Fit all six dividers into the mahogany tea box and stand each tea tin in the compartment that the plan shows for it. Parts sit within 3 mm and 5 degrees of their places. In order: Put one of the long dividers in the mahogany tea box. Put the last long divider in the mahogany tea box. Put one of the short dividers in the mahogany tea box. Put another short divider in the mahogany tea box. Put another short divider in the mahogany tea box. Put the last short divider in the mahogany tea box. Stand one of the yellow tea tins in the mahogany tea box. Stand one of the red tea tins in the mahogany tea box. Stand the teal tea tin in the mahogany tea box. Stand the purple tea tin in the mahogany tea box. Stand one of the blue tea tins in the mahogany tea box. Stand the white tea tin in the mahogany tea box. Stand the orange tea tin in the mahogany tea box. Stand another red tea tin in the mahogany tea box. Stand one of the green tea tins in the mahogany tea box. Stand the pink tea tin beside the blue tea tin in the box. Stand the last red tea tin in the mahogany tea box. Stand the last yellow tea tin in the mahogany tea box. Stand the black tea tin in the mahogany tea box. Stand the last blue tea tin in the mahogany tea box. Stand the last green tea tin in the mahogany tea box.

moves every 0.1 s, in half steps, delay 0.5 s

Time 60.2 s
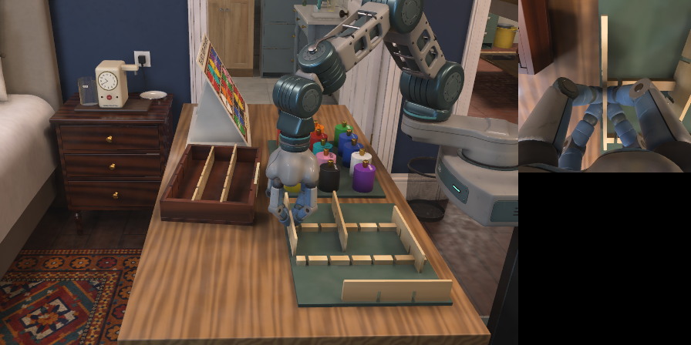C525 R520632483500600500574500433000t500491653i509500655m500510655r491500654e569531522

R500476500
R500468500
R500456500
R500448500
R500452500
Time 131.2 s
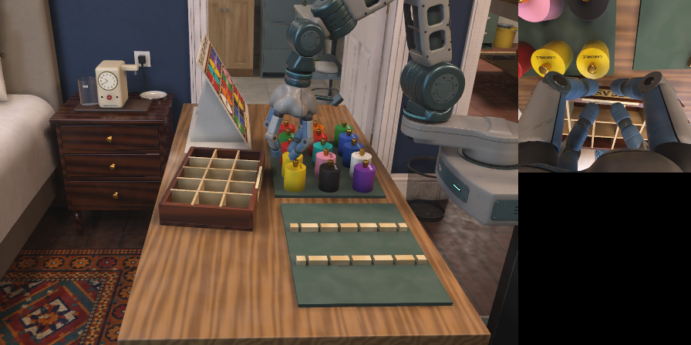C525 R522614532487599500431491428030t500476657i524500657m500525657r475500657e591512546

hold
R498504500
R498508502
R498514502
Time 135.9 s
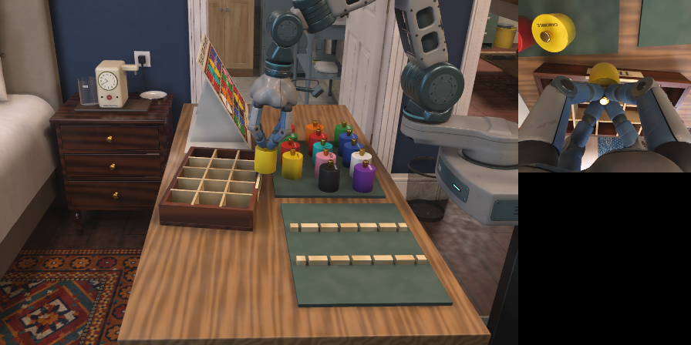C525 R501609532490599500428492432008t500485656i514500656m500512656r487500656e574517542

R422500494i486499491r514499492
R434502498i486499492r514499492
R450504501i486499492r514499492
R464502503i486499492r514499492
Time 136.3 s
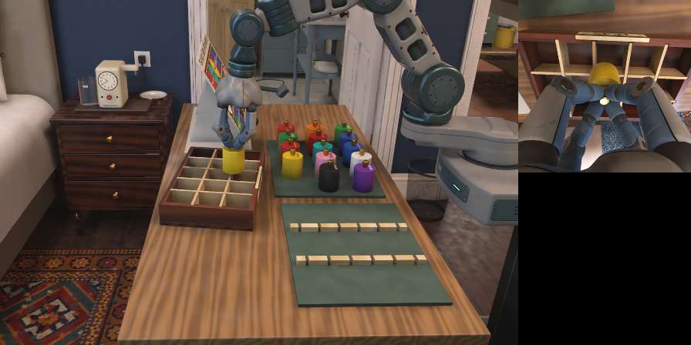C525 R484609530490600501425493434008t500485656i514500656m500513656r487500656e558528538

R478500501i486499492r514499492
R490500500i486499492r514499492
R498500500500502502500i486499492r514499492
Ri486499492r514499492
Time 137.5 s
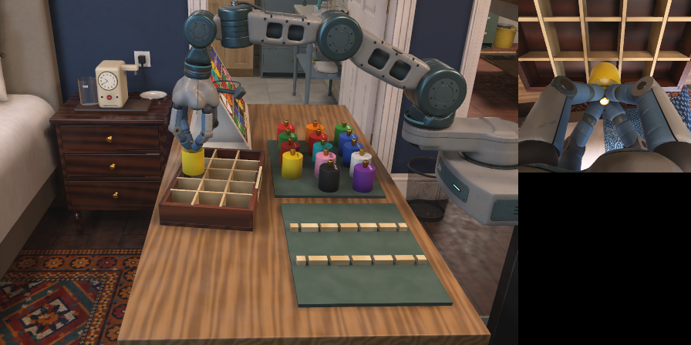C525 R465610530490599501423493437008t500485655i514500655m500513656r487500656e544547534

R500508500i486498492m501488494r514498492
R500510498i486498492r514498492
R500510500i486498492r514498492
R500510502i486498492m501488493r514498492
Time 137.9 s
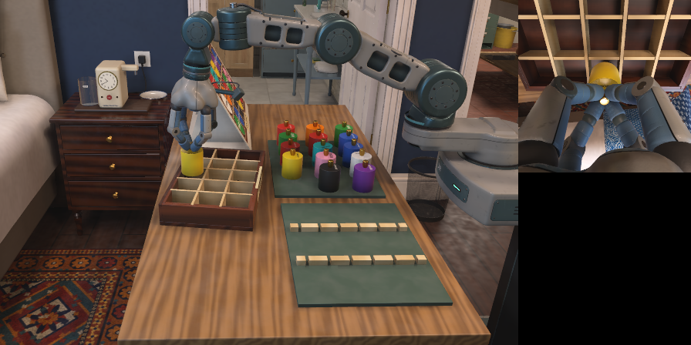C525 R465611530490599502423493437008t500485655i514500655m500513656r487500656e543549533

R500510500i486498492m501488493r514498492
R500510500i486498492m501488493r514498492
R502510500i486498493m501488494r514498492
R502510502i486498492m501488494r514498492
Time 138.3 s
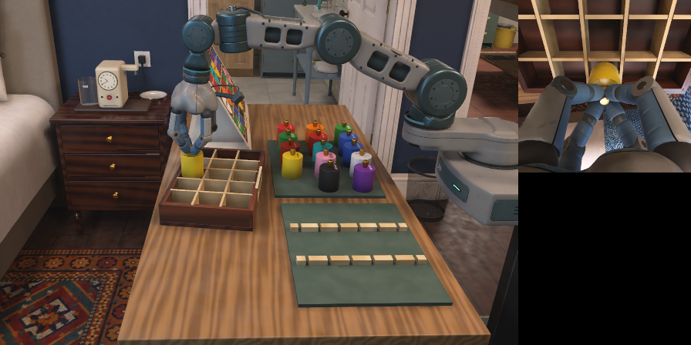C525 R465613530490599502423493436008t500486655i514500655m500513656r487500656e543549533

R500510500i486498492m501488494r514498492
R500510500i486498492m501488493r514498492
R500510500i486498492m501488493r514498492
R500510500i486498492m501488493r514498492
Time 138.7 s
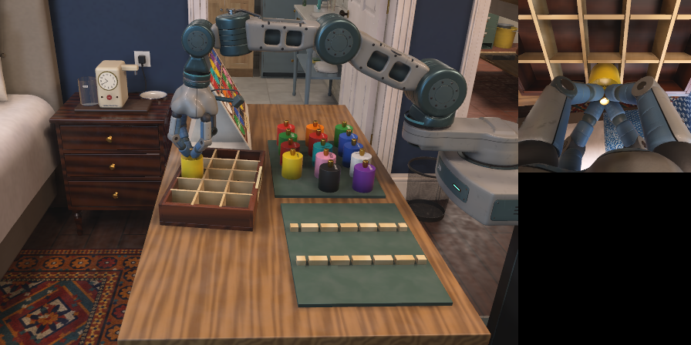C525 R465615530490599502423493437008t500485655i514500655m500513656r487500656e543549533

R500510500i486498492m501488494r514498492
R500510500i486498492m501488494r514498492
R500508500i486498492m501488494r514498492
R500510500i486498492m501488493r514498492
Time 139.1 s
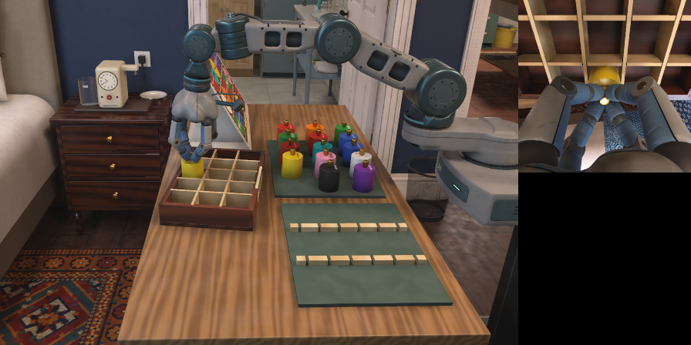C525 R465617530490599502423493436008t500485655i514500655m500513656r487500656e543549534

R500510500i486498492m501488493r514498492
R500508500i486498492m501488493r514498492
Ri486498492m501488494r514498492
Ri486498492m501488494r514498492
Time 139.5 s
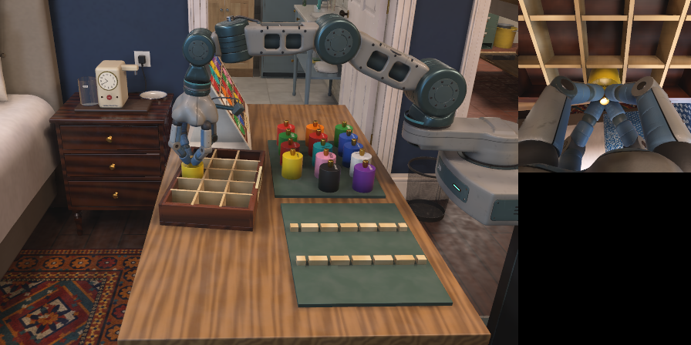C525 R465620530490599502423493437008t500486655i514500655m500513656r487500656e543549534

Ri486498492m501488494r514498492
Ri486498492m501488493r514498492
Rt500505498i493499496m501494497r507499496
Rt500501500i499500500m500500499r501500500
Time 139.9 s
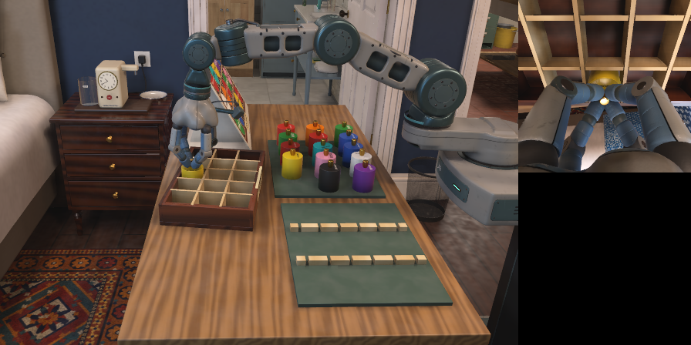C525 R465621530490599502423493437008t500486655i514500655m500513656r487500656e543550534

Rt500498500i502500500m500502500r498500500
Rt500496500i504500500m500504500r496500500
Rt500492500i508500500m500509500r491500500
Rt500491501i509500501m500510501r490500500
Rt500494501i507500501r493500501
Rt500497501i504500501m500504501
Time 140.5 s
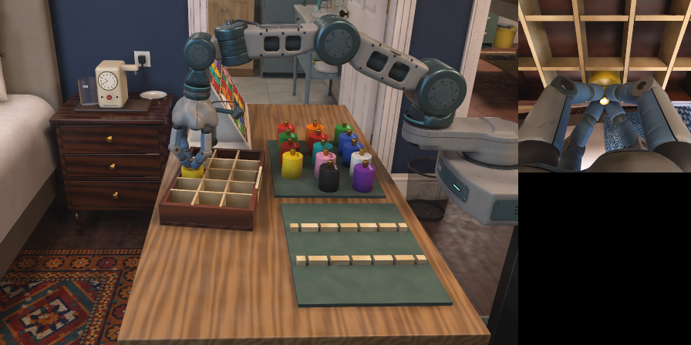C525 R465621530490599502423493437011t500484656i515500656m500514656r485500657e543550534

Rt500498501i503500501
hold
R500500500t500498501i503500501
R500498500i503500502
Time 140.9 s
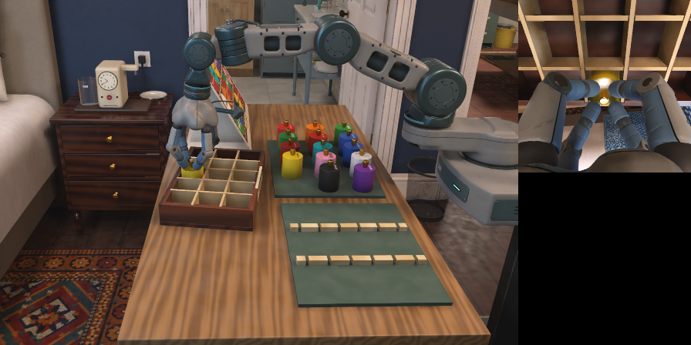C525 R465621530490599502423493437030t500476657i523500656m500524657r476500657e543550534

Rt500499501
R500498500i500500501
Rt500501500i498500499
Ri498500499
hold
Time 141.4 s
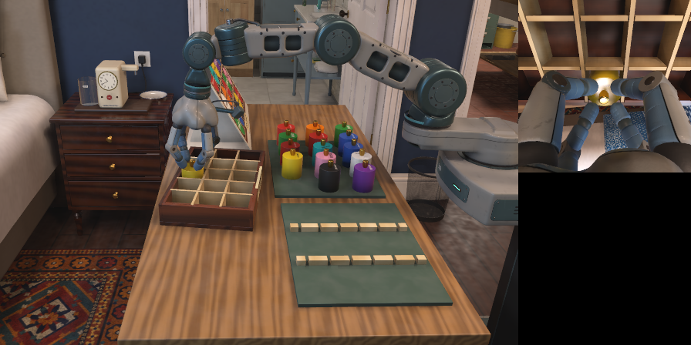C525 R465621530490599502423493437031t500475657i525500657m500524657r475500657e543550534

R500494500
R500484502
R504472504
R510464506
R526462517500498500500
R549470533500496502500
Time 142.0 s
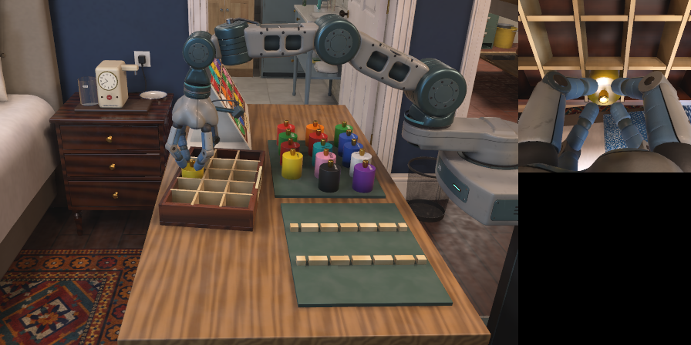C525 R465621530490599502423493437031t500475658i525500658m500525657r475500657e543549534

R571480546500496504500
R583488554500496504500
R589496556500494502500e579430552
R589500558500494502500
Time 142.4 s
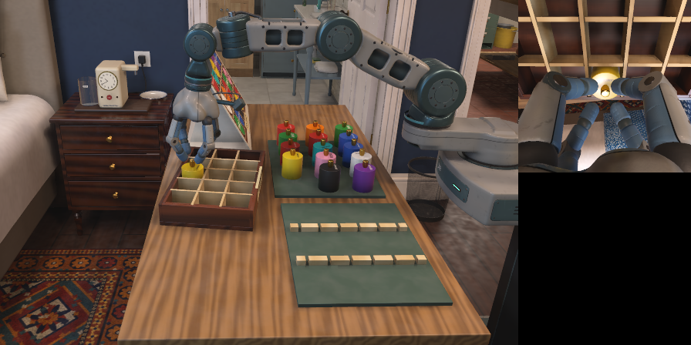C525 R467614532490599502424493436031t500475658i525500658m500525657r475500657e546544535

R589500558498494502500
R587500554498494502500
R585500554500494502500
R587500558500494502500
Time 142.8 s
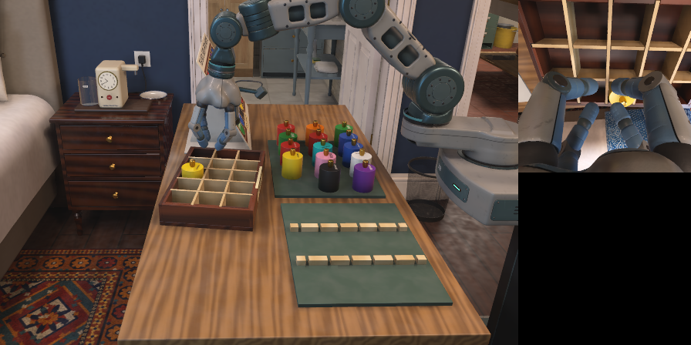C525 R481611541486599502426491434031t500475658i525500658m500525657r475500657e562526544

R587502556500494502500
R585504554500496502500
R571508544500496502500
R553516533
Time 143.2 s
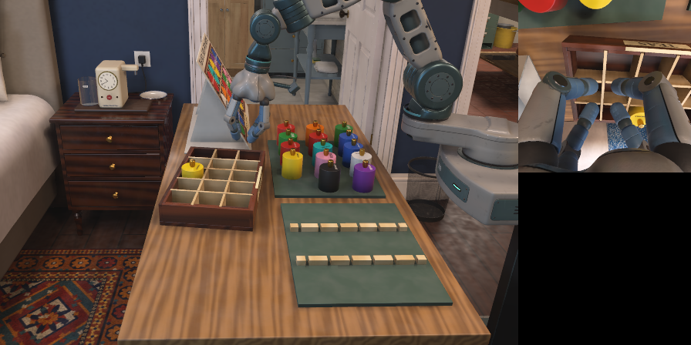C525 R500611553483599501429488430031t500475658i525500658m500525657r475500657e579516553

R537522521500498500500
R522522513
R514512510
R506504504
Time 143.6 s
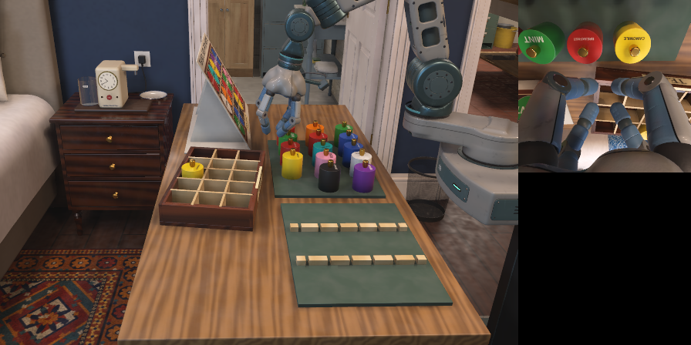C525 R519612566479598500433486428031t500475658i525500658m500525657r475500657e595511559

hold
hold
R500506500
R500514500
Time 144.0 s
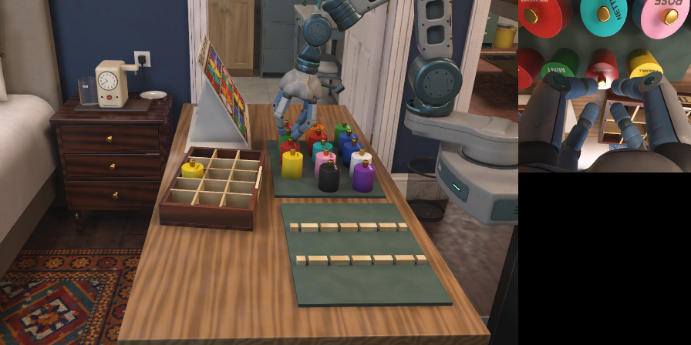C525 R525615569479598500433486427031t500475658i525500658m500525657r475500657e598511561

R500520500
R500522500498500500500
R500520500
R500516502500500500500
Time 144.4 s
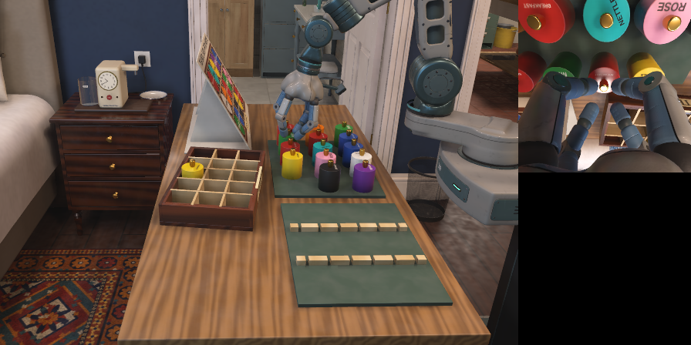C525 R525616569479598500433486427031t500475658i525500658m500525657r475500657e598511561

R500510500
hold
hold
Rt500504500i496500500m500496500r505500500
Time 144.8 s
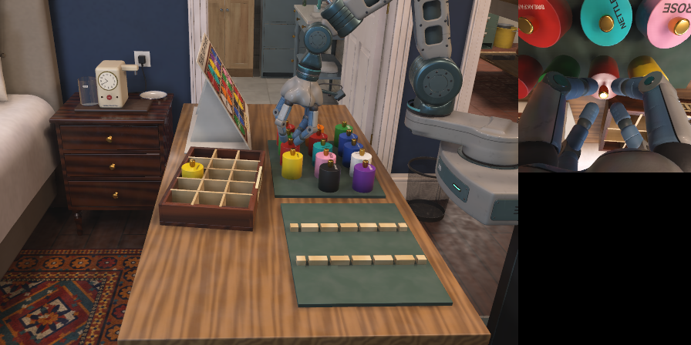C525 R525620569479598499433485427031t500475658i525500658m500525657r475500657e595512562

hold
Rt500504500m500496500r505500500
Rt500504501i497500501m500495500r505500500
Ri497500501r505500500
Rt500504501i497500501m500495500r505500500
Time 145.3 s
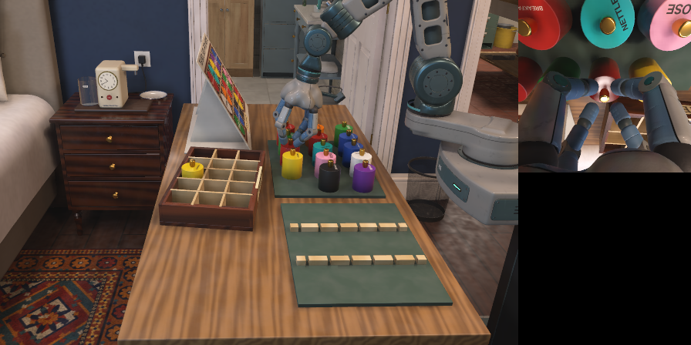C525 R525621570479598500433486427029t500476657i524500657m500524657r476500658e594512562

Rt500504500i496500500m500495500r504500500
Rt500501500i499500500m500499500r501500500
Rt500504497i493500496m500494496r507500496
Rt500508495i487500493m500488493r513500492
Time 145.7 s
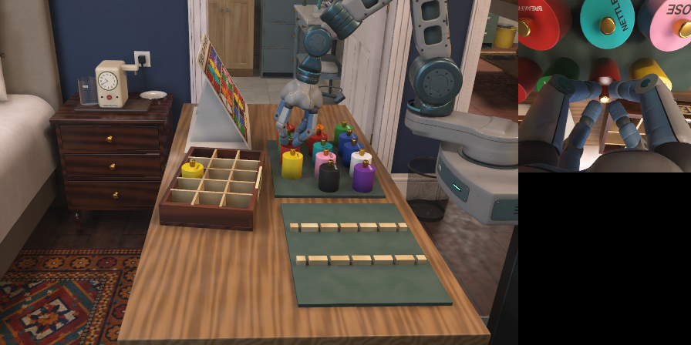C525 R525621569479598499433486427017t500483657i519500657m500519657r482500658e594512562

Rt500511494i484500491m500484491r517500490
Rt500508496i488500494m500489494r512500493
Rt500506497i490500495m500491495r510500495
R500496500i491500495r509500495
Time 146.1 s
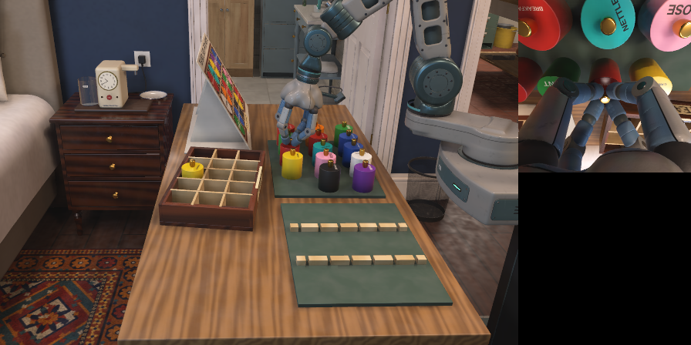C525 R525621570479598499433486427010t500485657i515500657m500515656r486500657e594512562

R500488500
R500472500
R500454500
R496442496
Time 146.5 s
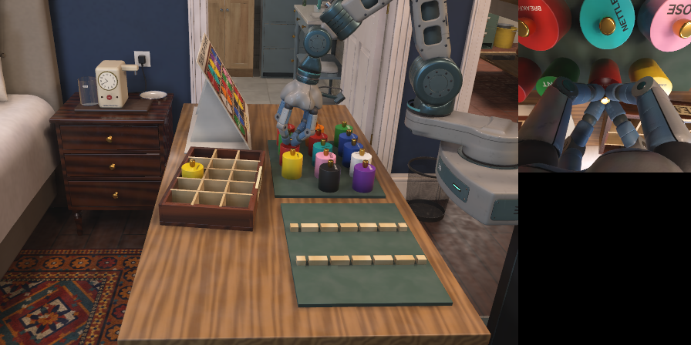C525 R525622569479598499433486427009t500486656i515500656m500514656r487500656e594512562

R492440488t500507497i489500494m500490495r511500494
R479450474t500508496i487500493m500488494r513500493
R465466457500502500500t500509495i485500492m500487493r514500492
R453484441500504500500
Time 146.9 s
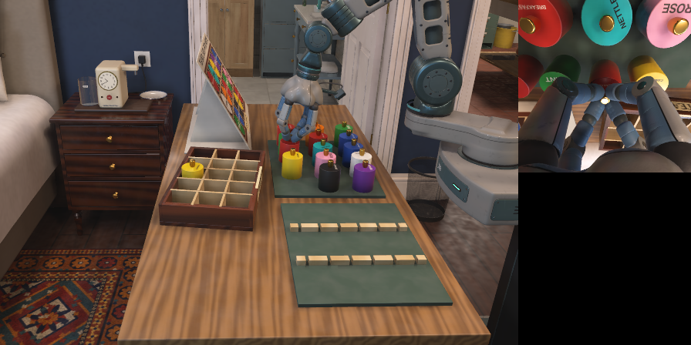C525 R525616569479598499433485427009t500486656i515500656m500514656r487500656e598511561

R446496433
R444500429500504500500
R444502427500504500500
R444502425500504500500
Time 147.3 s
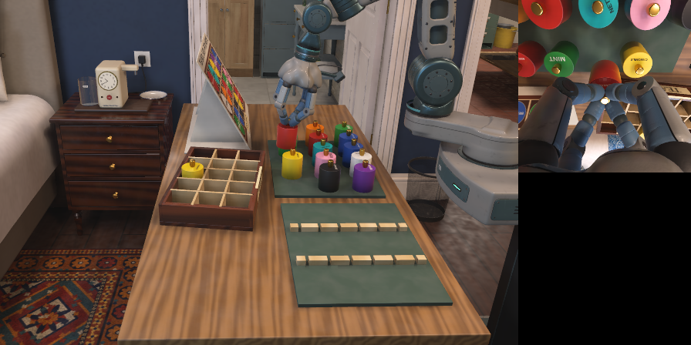C525 R521605564479598499433485427009t500486656i514500656m500514656r487500656e600511558

R442504425500504502500
R444504427500504502500
R446502431500504502500
R444502431500504502500
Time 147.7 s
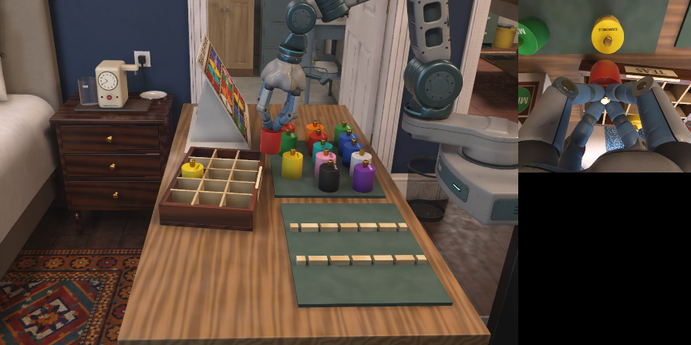C525 R509605549480598500431486429008t500486656i514500656m500514656r487500656e589512551

R442504429
R442504425500504502500
R442502425
R442502425500504502500
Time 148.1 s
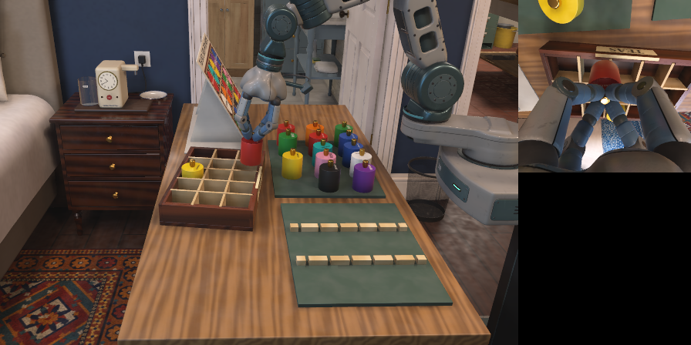C525 R497606534480598501429486431008t500486656i514500656m500514656r487500656e577516542

R442504427
R442504431500504502500
R442502435500504502500
R445502449
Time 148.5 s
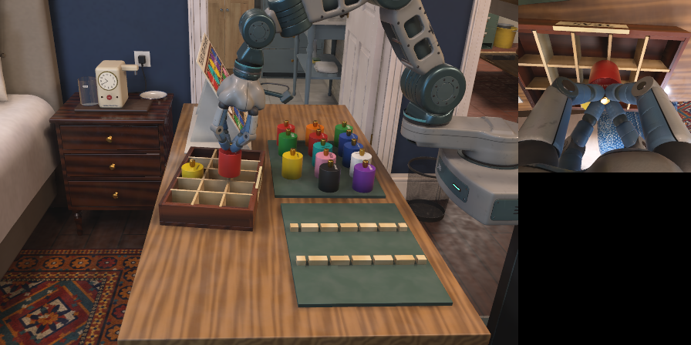C525 R485606518480598502427486433008t500486656i514500656m500514656r487500656e566522532

R449504471
R458504491
R466504499
R478504501
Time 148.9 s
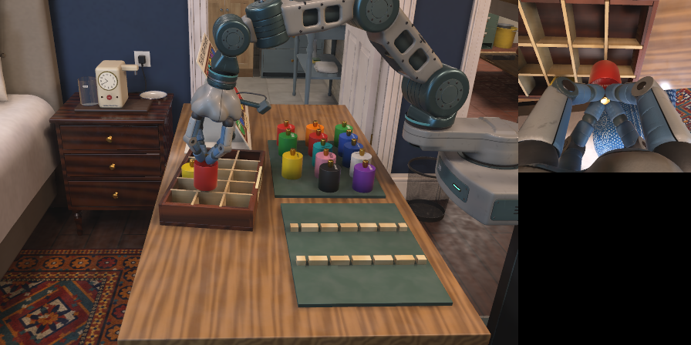C525 R473607503480598502425486435008t500486656i514500656m500514656r487500656e555534520

hold
hold
hold
hold
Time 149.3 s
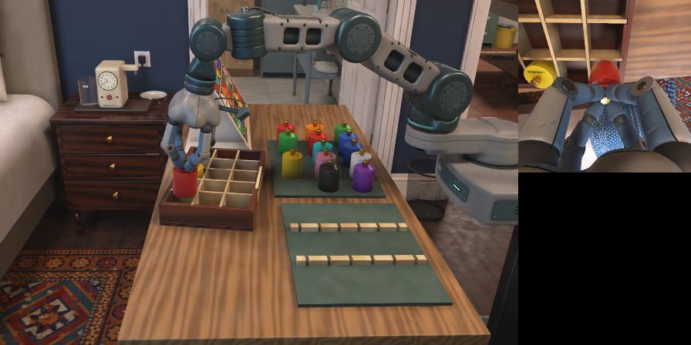C525 R464608500480598502425486436008t500486656i514500656m500514656r487500656e547546514

hold
R502502502
R504504502500502498500
R504508502
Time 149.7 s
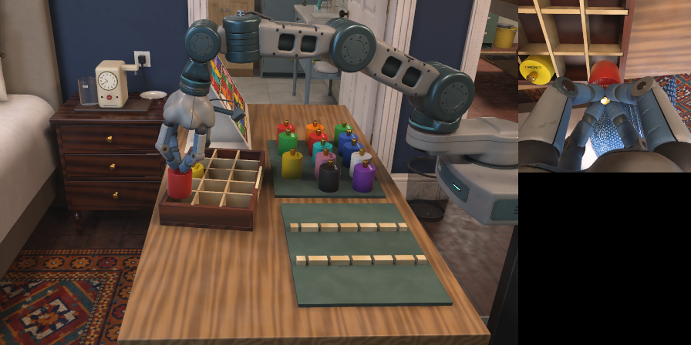C525 R462609500479598502425485435008t500486656i514500656m500514656r487500656e546548513

R502510500
R500510502
R500510500
R500510500
R500510500
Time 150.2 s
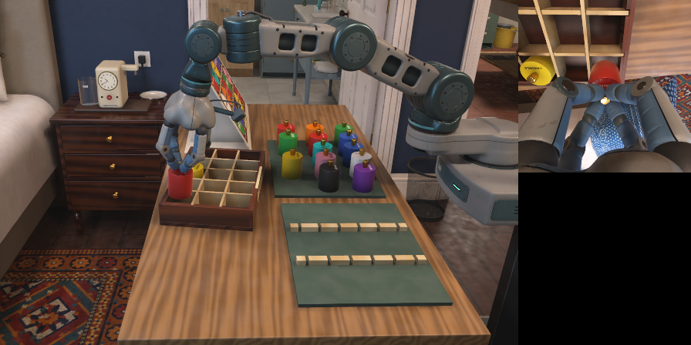C525 R463609500480598502424486436008t500486656i514500656m500514656r487500656e546548514

R498510502
R498510502
R498510502498500498500
R500510500
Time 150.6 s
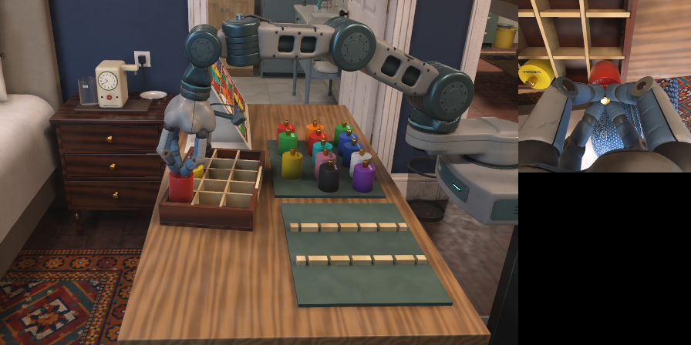C525 R463612500480598502424486436008t500486656i514500656m500514656r487500656e546548514

R500510500
R500510498
R500510500
R500510500
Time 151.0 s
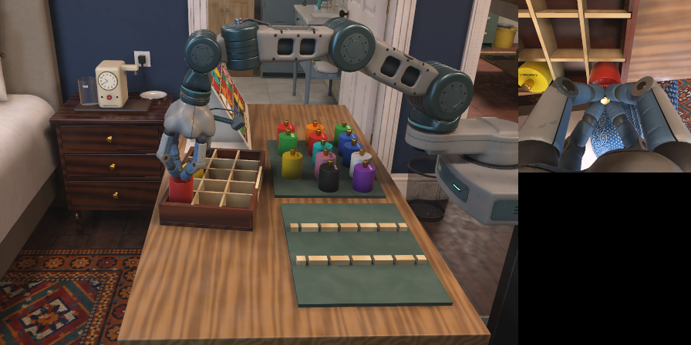C525 R463615500480598502424486436008t500486656i514500656m500514656r487500656e545549515

R500510500t500508496i485499492m500486492r514499492
R500510500i485499492r514499492
R500510500i485499492r514499492
R500510500i485499492r514499493
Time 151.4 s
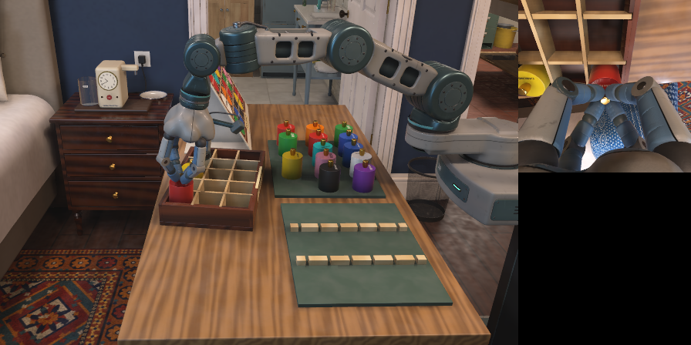C525 R463617500481598502424486436008t500486656i514500656m500514656r487500656e545550515

R500510500500500498500i485499492r514499493
R500508500i485499492r514499493
Ri485499492r514499492
R500502502i485499492r514499492
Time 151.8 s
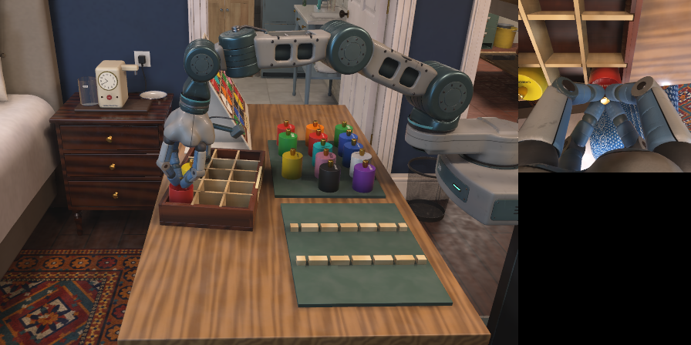C525 R462619500481598502424486436008t500486656i514500656m500514656r487500656e545550515

Ri485499492r514499492
Ri485499492r514499492
Rt500506497i489499494m500490495r511499494
Rt500502499i496500498m500497498r504500498
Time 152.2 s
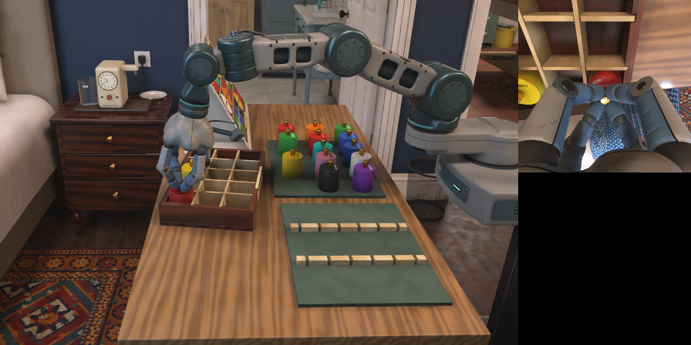C525 R462621500482598502424487436008t500486656i514500656m500514656r487500656e544551515

Rt500499500i501500500m500501500r499500500
Rt500497500i503500500m500503500r497500500
Rt500495500i505500500m500505500r495500500
Rt500491500i509500500m500509500r490500500
Rt500492501i511500501m500509501
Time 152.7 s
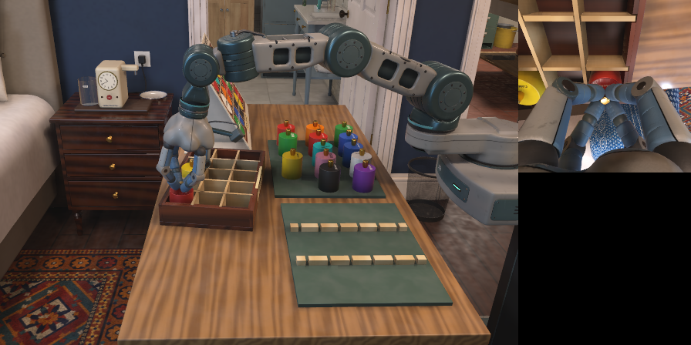C525 R462621500482598502424487436011t500485656i515500656m500515656r486500657e544551515

Rt500492502i511500502m500505501r493500501
Rt500494502i509500502m500502501r497500501
Rt500494502i507500502
R500500500t500499500i501500500m500498499r502500499
R502498498t500505498i491500497m500493497r508500496
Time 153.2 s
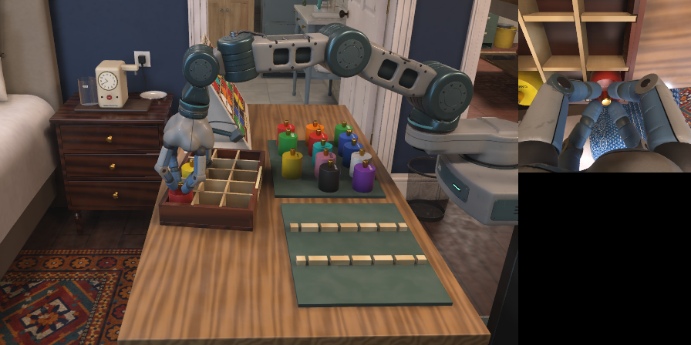C525 R462621500482598502424487436025t500479656i522500656m500522656r478500657e544551515

R500496500t500510496i483500493m500486494r515500493
R502488500t500511496i482500493m500485493r516500493
R504482500r511500495
R510474502t500492504i509500505m500511505r488500505
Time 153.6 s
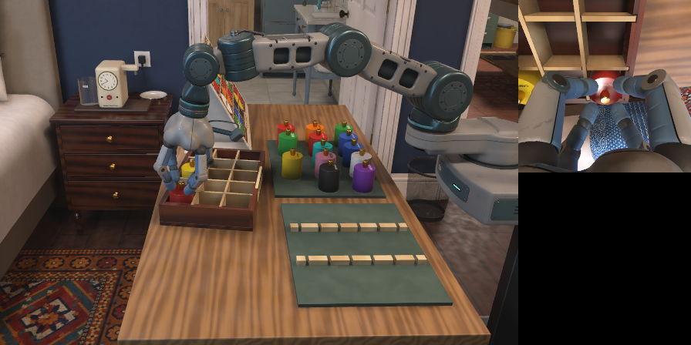C525 R463621500482598502424487436030t500474657i529500657m500524657r476500657e544551515

R518468510500502500500
R539470529500510500500
R559476547500516500500
R571482558500520500500e557422551
